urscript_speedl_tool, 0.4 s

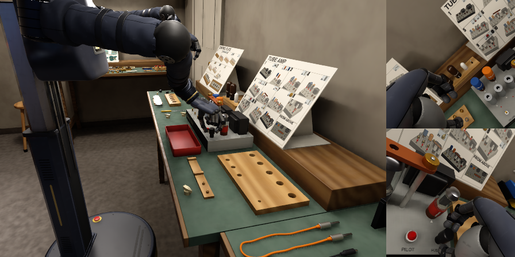R 70 361 866, 11 99 -3, 98 -11 -18, 27, tips 15 26 124, 24 68 125, 6 68 125, -10 40 66, -21 39 59. L -16 133 1245, 0 100 0, -100 0 -6, 31, tips 15 -24 124, 24 -69 125, 6 -70 125, -10 -40 66, -21 -39 59. Base. Camera 450, 0 38 92, 100 0 0

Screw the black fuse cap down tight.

speedl(in_tool([0.001, 0.000, 0.000, 0.00, 0.01, -0.01]), a=5) # right
rq_move(211) # right
set_thumb([0.000, 0.010, 0.000]) # right
set_index([0.000, -0.018, 0.000]) # right
set_middle([0.000, -0.014, 0.000]) # right
set_ring([0.000, 0.000, 0.000]) # right
set_little([0.000, 0.000, 0.000]) # right
speedl(in_tool([0.000, 0.000, 0.000, 0.00, 0.00, 0.00]), a=5) # left
rq_move(173) # left
set_thumb([0.000, 0.000, 0.000]) # left
set_index([0.000, 0.000, 0.000]) # left
set_middle([0.000, 0.000, 0.000]) # left
set_ring([0.000, 0.000, 0.000]) # left
set_little([0.000, 0.000, 0.000]) # left
set_base([0.000, 0.000, 0.000])
